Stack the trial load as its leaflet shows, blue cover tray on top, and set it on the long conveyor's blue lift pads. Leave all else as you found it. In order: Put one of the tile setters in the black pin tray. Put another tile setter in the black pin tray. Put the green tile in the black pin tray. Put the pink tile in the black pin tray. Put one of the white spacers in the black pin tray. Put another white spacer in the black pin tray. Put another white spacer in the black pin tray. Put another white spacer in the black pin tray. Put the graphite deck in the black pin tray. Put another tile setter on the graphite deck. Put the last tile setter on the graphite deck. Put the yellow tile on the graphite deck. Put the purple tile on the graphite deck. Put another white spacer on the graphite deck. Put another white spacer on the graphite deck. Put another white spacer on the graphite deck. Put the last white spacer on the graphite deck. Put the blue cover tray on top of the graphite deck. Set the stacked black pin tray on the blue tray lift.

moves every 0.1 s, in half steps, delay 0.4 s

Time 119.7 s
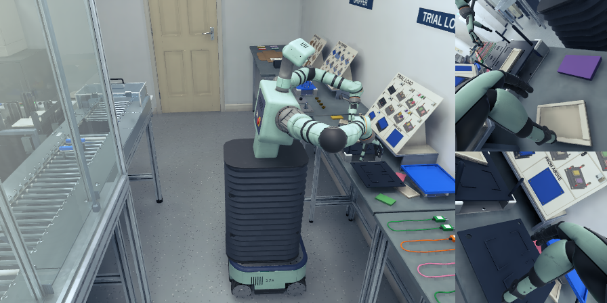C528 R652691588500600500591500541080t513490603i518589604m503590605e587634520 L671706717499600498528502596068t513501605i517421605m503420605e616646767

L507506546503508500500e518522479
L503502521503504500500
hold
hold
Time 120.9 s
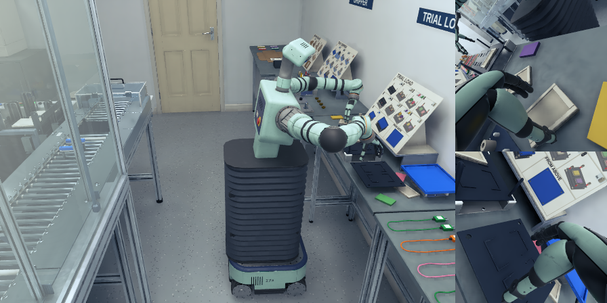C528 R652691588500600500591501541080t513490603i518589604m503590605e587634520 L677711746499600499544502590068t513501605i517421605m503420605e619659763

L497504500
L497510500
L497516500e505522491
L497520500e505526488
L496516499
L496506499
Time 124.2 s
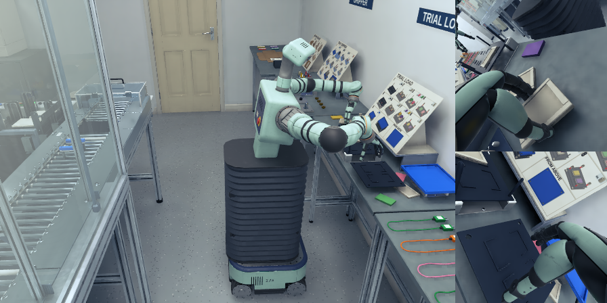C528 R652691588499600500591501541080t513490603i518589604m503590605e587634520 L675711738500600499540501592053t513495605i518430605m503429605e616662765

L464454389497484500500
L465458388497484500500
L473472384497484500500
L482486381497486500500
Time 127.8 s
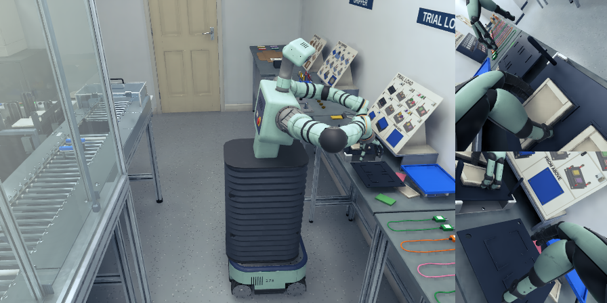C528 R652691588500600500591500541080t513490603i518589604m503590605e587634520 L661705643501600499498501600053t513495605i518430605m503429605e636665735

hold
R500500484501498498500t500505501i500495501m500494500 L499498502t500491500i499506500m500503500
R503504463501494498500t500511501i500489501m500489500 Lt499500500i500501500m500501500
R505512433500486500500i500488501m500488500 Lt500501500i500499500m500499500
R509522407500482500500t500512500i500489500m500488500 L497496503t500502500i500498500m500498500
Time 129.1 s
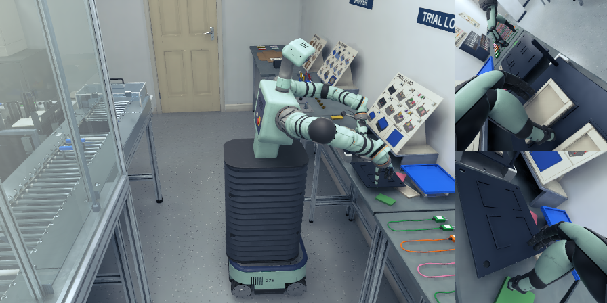C528 R657703557501600502581498559059t513504605i518575606m503576605e577626520 L661701646501600499494501600062t513499605i518425605m503425605e635662738

L502464610500460503500
Ri500501500 L504468612500460503500
Rt500499500 L502476613502460501500
L502484616502460501500
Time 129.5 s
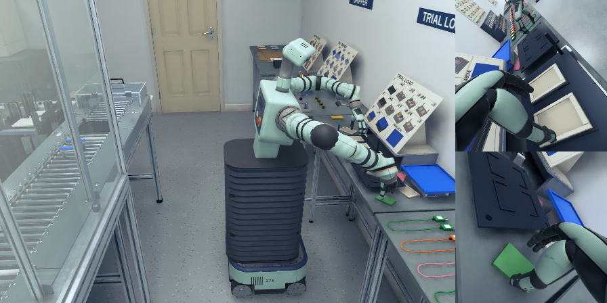C528 R658711547502600502576497565051t513508605i518572606m503573605e579631519 L662692666501600499470501595067t513500605i518421605m503421605e627654756

L502490616502460501500
L504492615502462501500
L503494609502464501500
L501494596502466501500
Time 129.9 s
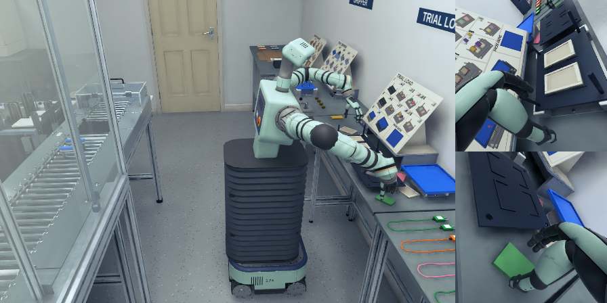C528 R658711547502600502576497565053t512507605i518573605m503572605e579631519 L663686690501600499442501582067t513500605i518421605m503421605e610645772

L501494572502474501500
L500496545500484500500
L499496523501492498500
hold
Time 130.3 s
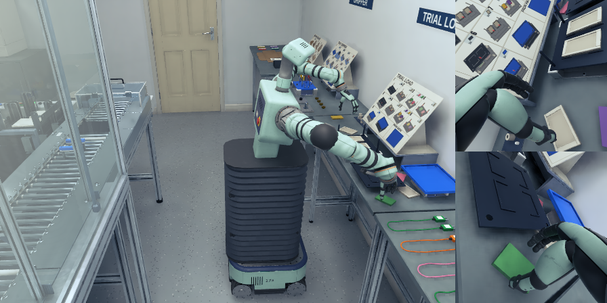C528 R658711547502600502576497565054t512506605i518573605m503572605e579631519 L664684715500600500421500561067t513500605i518421605m503421605e592638780

hold
hold
R497496500
hold
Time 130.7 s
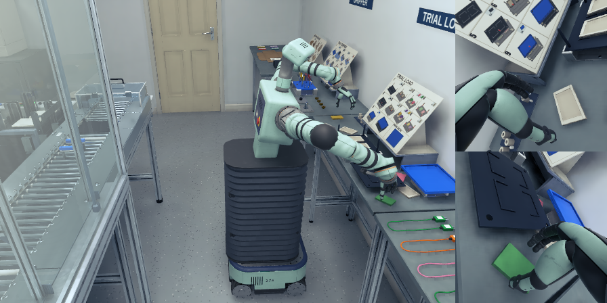C528 R658711547502600502576497565054t512506605i518573605m503572605e579631519 L664684726500600500413500550067t513500605i518421605m503421605e585634782

R497496497 L498498499
hold
L497498500
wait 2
R497502500
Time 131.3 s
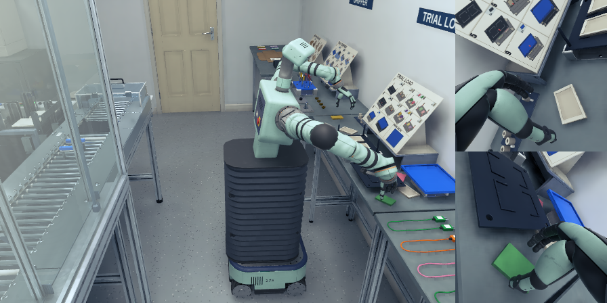C528 R658711547502600502576497565054t512506605i518573605m503572605e579631519 L664684726500600500413500550067t513500605i518421605m503421605e585634782

R497510500
R497516500
R498518499
R498512499
R497506500
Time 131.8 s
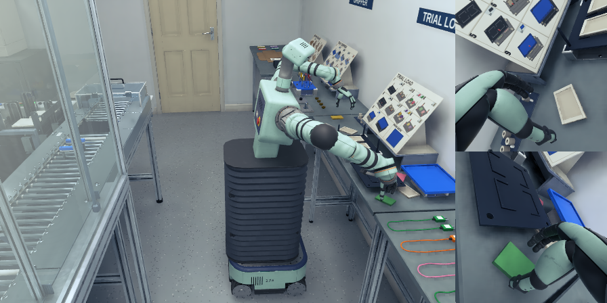C528 R657712547502600501576497565054t512506605i518573605m503572605e579631519 L664684726500600500413500550067t513500605i518421605m503421605e585634782

hold
R499498502
hold
hold
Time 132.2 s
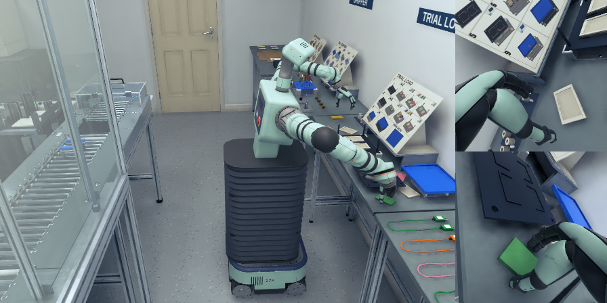C528 R658716546502600502576497565054t512506605i518573605m503572605e580633519 L664684726500600500413500550067t513500605i518421605m503421605e585634782

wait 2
Rt500505500i500495500m500495500
hold
Ri500495500m500495500
Rt500504500i500495500m500495500
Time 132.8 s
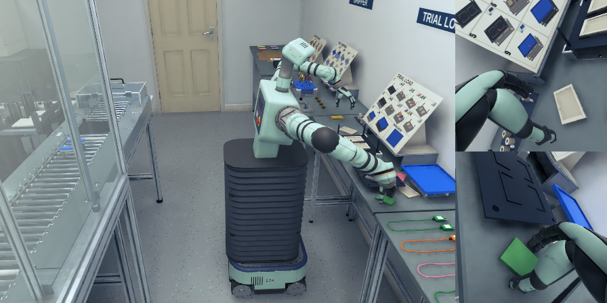C528 R658716547502600501576497565054t512506605i518573605m503572605e580634519 L664684726500600500413500550067t513500605i518421605m503421605e585634782

Rt500504500i500495500m500495500
Rt500504500i500495500m500495500
Rt500505500i500495500m500495500
Rt500501500i500499500m500499500
Rt501508499i500496499m500498499
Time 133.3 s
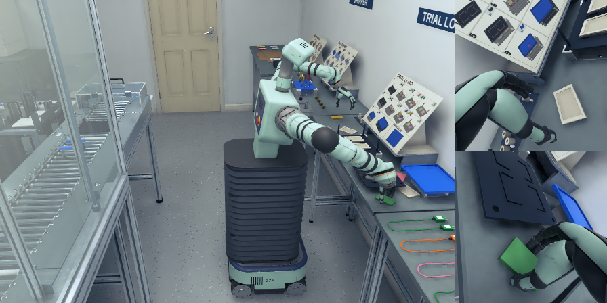C528 R658716547502600501576498565045t512509605i518567605m504567605e580634519 L664684726500600500413500550067t513500605i518421605m503421605e585634782

Rt501514498i500493498m500497498
Rt501518497i500490498m500495498
hold
Rt501518497i499489498m500493499
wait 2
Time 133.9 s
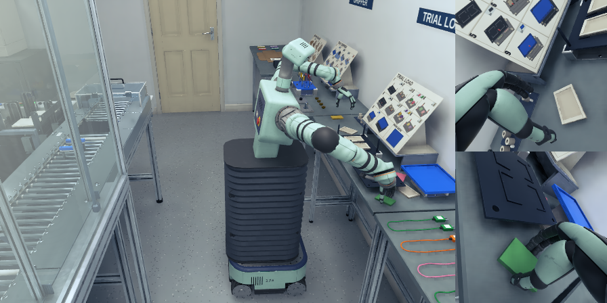C528 R658716547502600501576497565040t513511604i518563605m504563605e580634519 L664684726500600500413500550067t513500605i518421605m503421605e585634782

hold
R497492500
R497482500
R497464503500498500500
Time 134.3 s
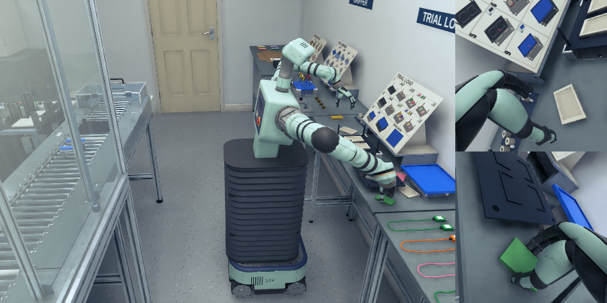C528 R658716547502600501576498565039t513511604i517563605m503563605e580634519 L664684726500600500413500550067t513500605i518421605m503421605e585634782

R498446509
R499442528500494500500
R500448555500488500500
R500460582502482501500
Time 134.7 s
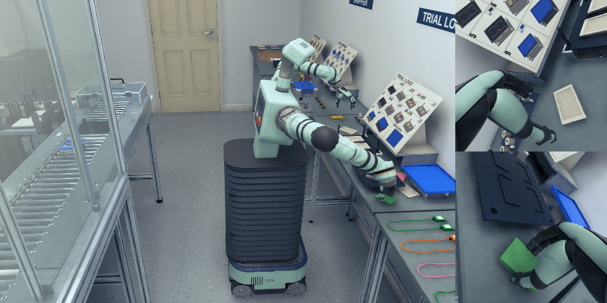C528 R658714547502600501575497566039t513511604i517563605m503563605e579633519 L664684726500600500413500550067t513500605i518421605m503421605e585634782

R502472608502478501500
R501476620500474500500
R501478620500474500500
R502478623503474500500
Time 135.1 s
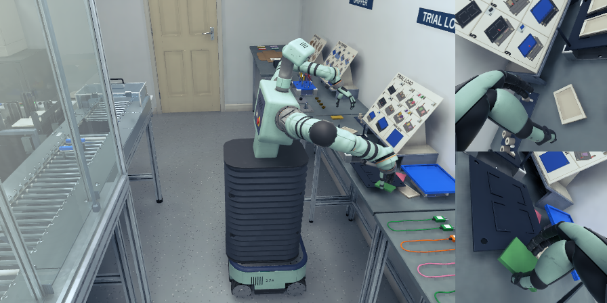C528 R658703555502600501571498570039t513511604i517563605m503563605e578628520 L664684726500600500413500550067t513500605i518421605m503421605e585634782

R502476623503474500500
R500480622501474498500e589550529
R500484625501474498500e597544544
R502490623500474500500e597544553
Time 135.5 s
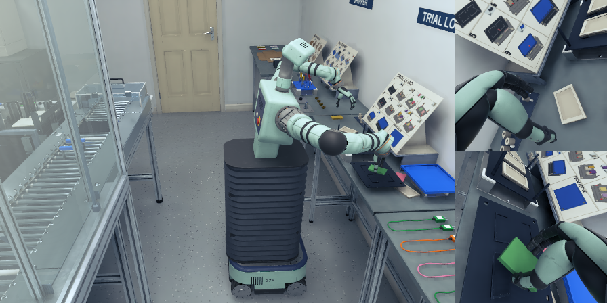C528 R658698581501600501556498583039t513511604i517563605m503563605e587637519 L664684726500600500413500550067t513500605i518421605m503421605e585634782

R500496622500474500500e598540570
R499504623503472500500e593540579
R500502622503474500500t500517497i500489498
R500504622501474498500
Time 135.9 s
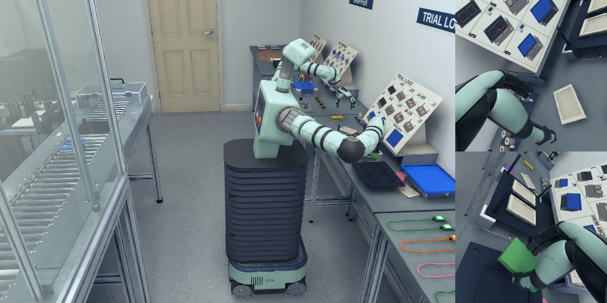C528 R659695609501600502539498592039t513511604i517563605m503563605e606648526 L664684726500600500413500550067t513500605i518421605m503421605e585634782

R500504622501474498500
R500506616503476500500
R500510603503478500500
R500512577501482498500
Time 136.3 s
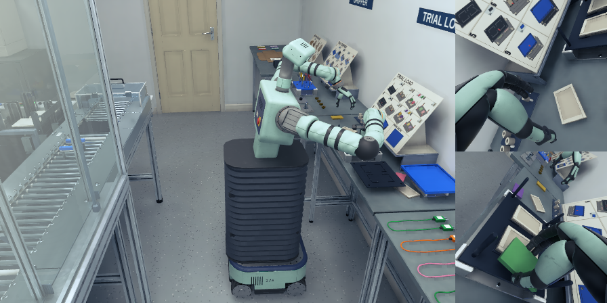C528 R660696636500600502519498598039t512511604i517563605m503563605e626655543 L664684726500600500413500550067t513500605i518421605m503421605e585634782

R499512544501490498500
R498510517
hold
hold
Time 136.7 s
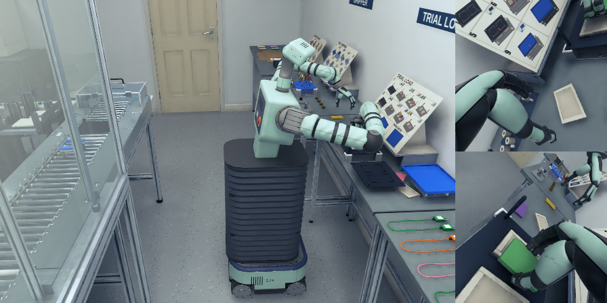C528 R660698661499600501500499600039t512511604i517563605m503563605e640660565 L664684727500600500413500550067t513500605i518421605m503421605e585634782

hold
hold
hold
hold
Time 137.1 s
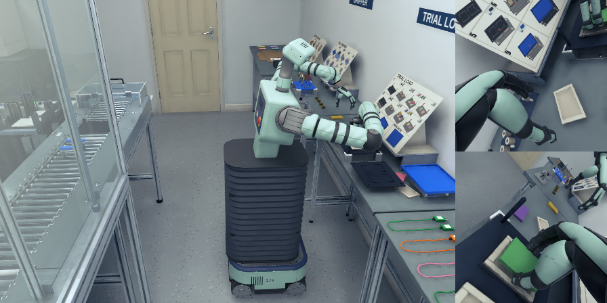C528 R660700665500600502498498600039t512511604i517563605m503563605e641662572 L664684726500600500413500550067t513500605i518421605m503421605e585634782

R501498496
hold
hold
R497496497
hold
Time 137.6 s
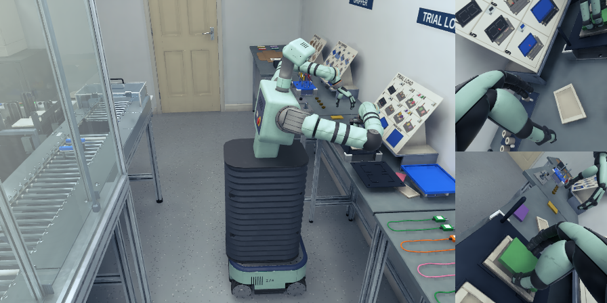C528 R660700665500600502498498600039t512511604i517563605m503563605e641662572 L664684727500600500413500550067t513500605i518421605m503421605e585634782

hold
R497498497501500498500
R497500497501500496500
R496504499
R496506499500500497500
R496504499
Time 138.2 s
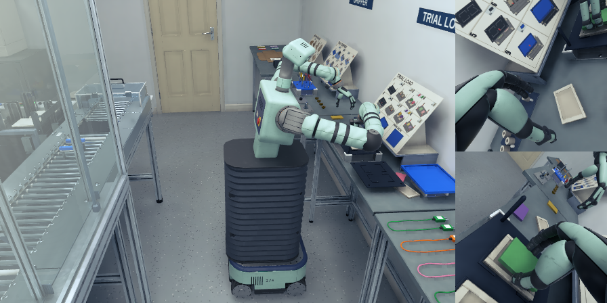C528 R661700665500600502498498600039t512511604i517563605m503563605e641662571 L664684727500600500413500550067t513500605i518421605m503421605e585634782

hold
R498498499
hold
hold
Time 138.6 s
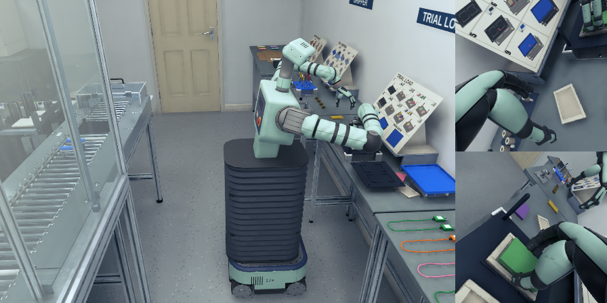C528 R660702665502600502498498600039t512511604i517563605m503563605e641663571 L664684727500600500413500550067t513500605i518421605m503421605e585634782

Rt501513499i500492499m500495499
Rt500504500i500497500m500498500
Rt500499500i500501500m500501500
Rt500499500i500501500m500501500
R497498497t500499500i500502500m500502500
Rt500498500i500503500m500503500
Rt500495500i500507500m500508500
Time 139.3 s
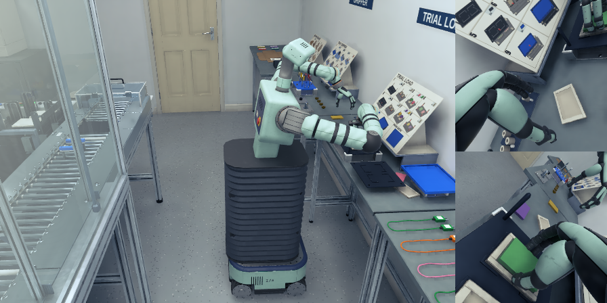C528 R660702665502600502498498600040t512511604i518563605m503563606e641663571 L664684727500600500413500550067t513500605i518421605m503421605e585634782

Rt501489500i500512500m500515500
Rt501487500i500514500m500520499
Rt501492500i500510500m500512499
Rt500498500m500503500
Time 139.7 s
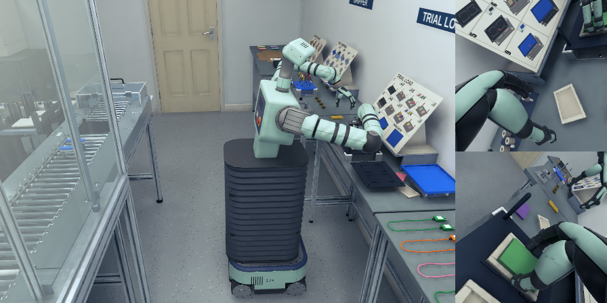C528 R660702665502600502498498600043t512509604i518565605m503565605e641663571 L664684726500600500413500550067t513500605i518421605m503421605e585634782

Rt500501500
hold
hold
R500496497
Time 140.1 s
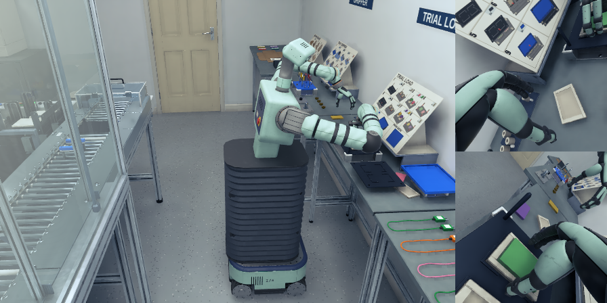C528 R660702665502600502498498600072t512497605i518579605m503583605e641663571 L664684727500600500413500550067t513500605i518421605m503421605e585634782

R499488492
R500480482500504500500
R502472454500514500500
R507466424500522500500
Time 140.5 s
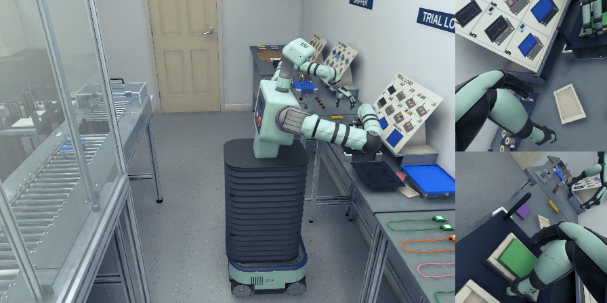C528 R660702665502600502498498600070t512498605i518580605m503581606e641663571 L664684727500600500413500550067t513500605i518421605m503421605e585634782

R511468399500530500500
R513470381500536503500
R513472376500536503500
R514474374499536502500
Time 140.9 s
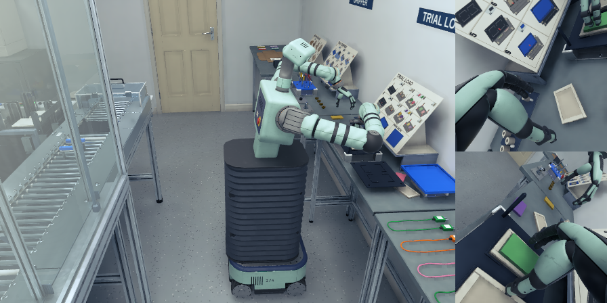C528 R661698658503600502505498600070t512498605i518580605m503581606e640660566 L664684727500600500413500550067t513500605i518421605m503421605e585634782

R515474376499538502500
R514472377499538502500
R515472376499536502500
R517474377497536503500
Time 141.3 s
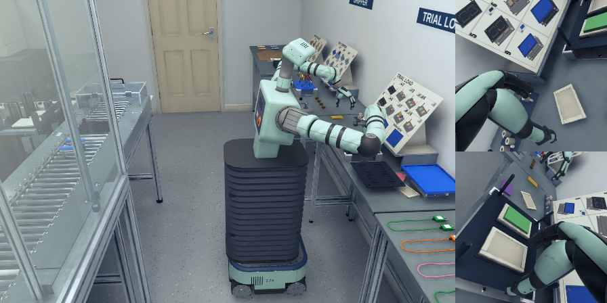C528 R664692632503600502531497595070t512498605i518580605m503581606e629654545 L664684726500600500413500550067t513500605i518421605m503421605e585634782

R522480386497538503500
R532488406499538502500
R555508442499538502500
R577530479499536502500
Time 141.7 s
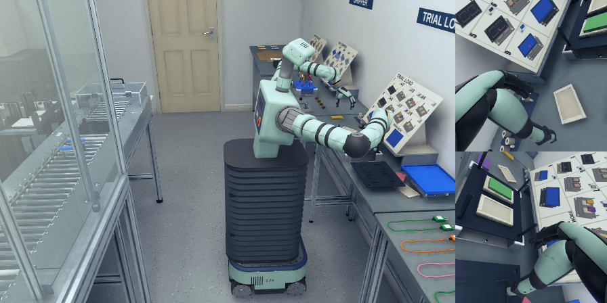C528 R668686605502600501556498583070t512498605i518580605m503581606e611645529 L664684726500600500413500550067t513500605i518421605m503421605e585634782

R587546507500534500500
R584556520498532499500
R561558518498522499500
R532558512498514499500
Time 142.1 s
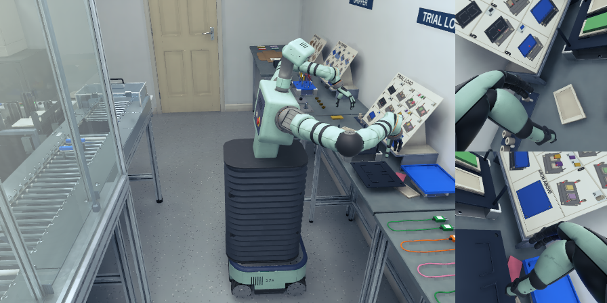C528 R678687588500600501578499563070t512498605i518580605m503581606e603641525 L664684726500600500413500550067t513500605i518421605m503421605e585634782

R512546505
R502528501
R499514502
hold
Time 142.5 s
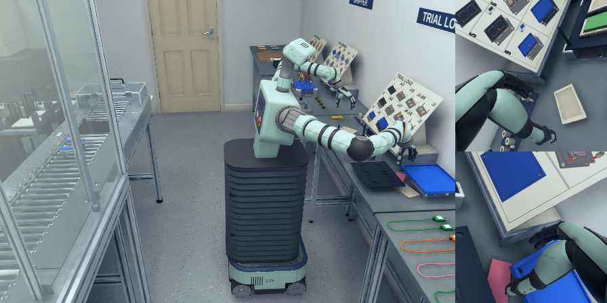C528 R694699591499600501588501547070t512498605i518580605m503581606e616650532 L664684726500600500413500550067t513500605i518421605m503421605e585634782

hold
hold
hold
hold
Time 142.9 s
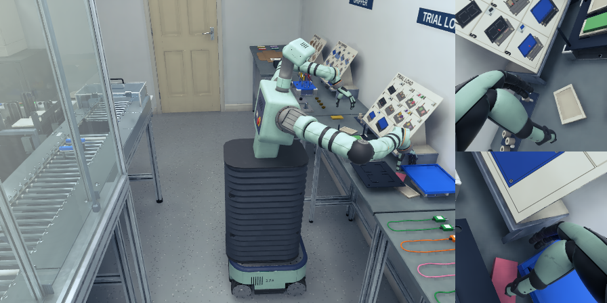C528 R695705591500600500589500545070t512498605i518580605m503581606e617654534 L664684726500600500413500550067t513500605i518421605m503421605e585634782

R497496500
R496496502
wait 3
R498504499t500498500i500502500m500502500
R498510499
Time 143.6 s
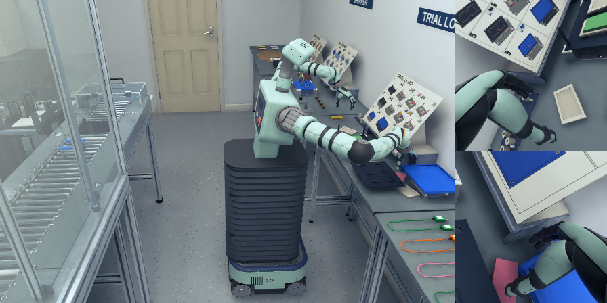C528 R695705592500600500589500545070t512498605i518580605m503581606e617654534 L664684726500600500413500550067t513500605i518421605m503421605e585634782

R499516502
R497520500
R493516499
R490506499
R482500500
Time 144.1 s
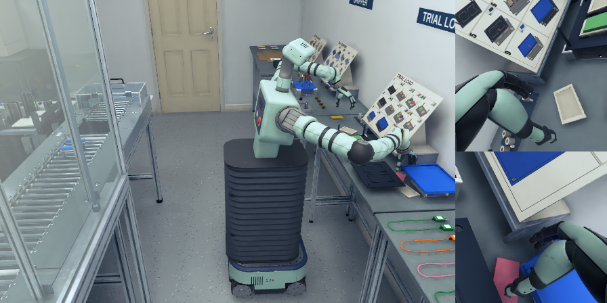C528 R695707592500600500589500545073t512496605i518582605m503582606e617655534 L664684726500600500413500550067t513500605i518421605m503421605e585634782

R473498500t501499500
R470498498
R470496498
R477496499
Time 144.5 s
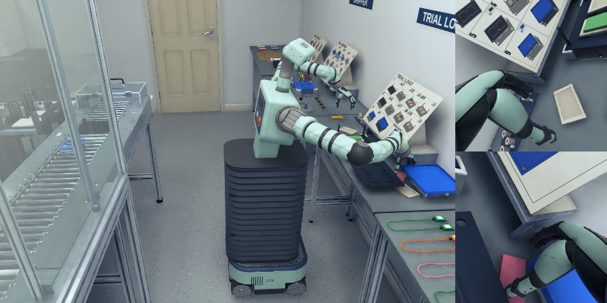C528 R694710592500600500589500545073t512496605i518582605m503583606e617657534 L664684726500600500413500550067t513500605i518421605m503421605e585634782

R487494499t501498499
R497484500
R502474501t501498499
R500474500
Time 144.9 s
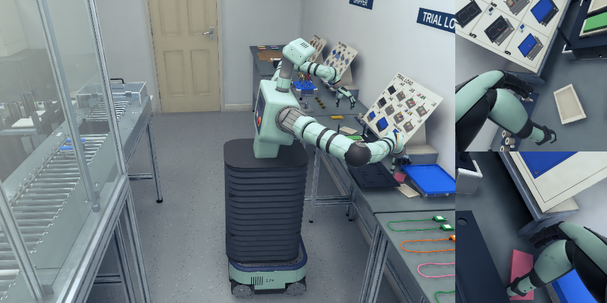C528 R688710592500600500589500545073t512497605i518582605m503583606e614656531 L664684726500600500413500550067t513500605i518421605m503421605e585634782

R498476499t500500501
R498484499
hold
Rt500501500
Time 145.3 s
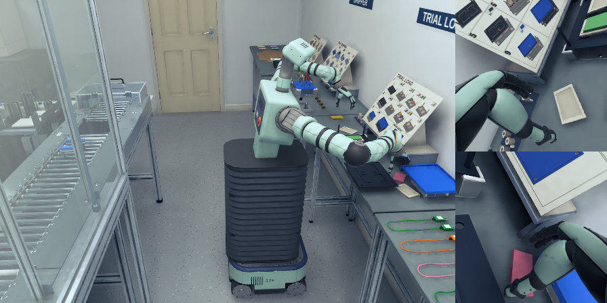C528 R687708592500600500589500545074t513496604i518582605m503583606e613654531 L664684726500600500413500550067t513500605i518421605m503421605e585634782

hold
Rt500497500i500503500m500503500
R498498499501496498500
R498502496501490498500
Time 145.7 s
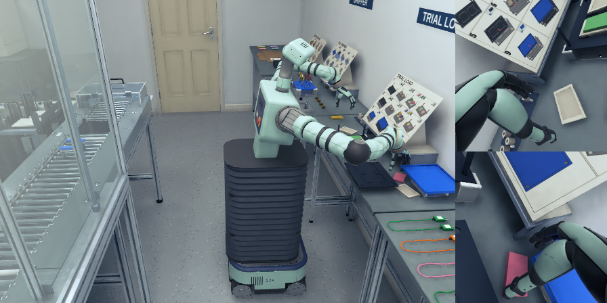C528 R687705591500600500589500545075t513495605i518582605m503583606e613653530 L664684726500600500413500550067t513500605i518421605m503421605e585634782

R498506493500482500500t500499500
R501508490498474499500
R502510491501466498500
R502514491501462498500
R501514493501462498500
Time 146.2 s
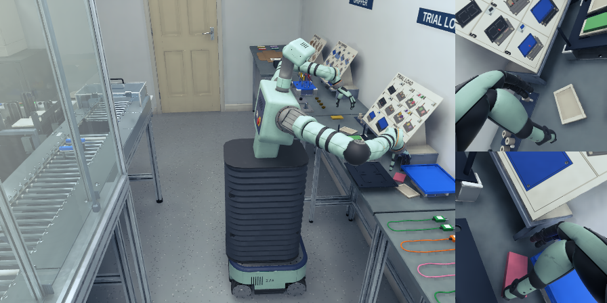C528 R688705591500600501588500548079t513493604i518586605m503585606e613653530 L664684726500600500413500550067t513500605i518421605m503421605e585634782

R500510494501466498500
R500508497500474500500
R501504498500482500500
hold
